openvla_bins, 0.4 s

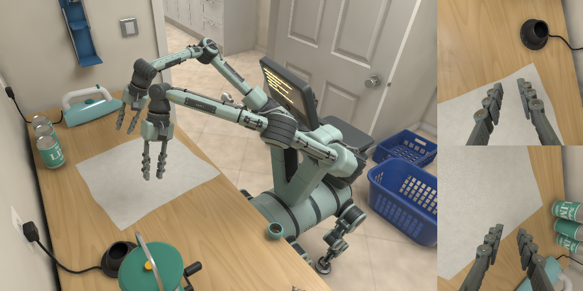R -349 -70 1106, -43 75 51, -90 -38 -22, 28. L -197 81 895, -15 94 30, -83 4 -56, 28. Camera 1663, -1 -79 -62

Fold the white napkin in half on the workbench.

99 145 125 101 162 166 61 108 141 130 112 165 143 62
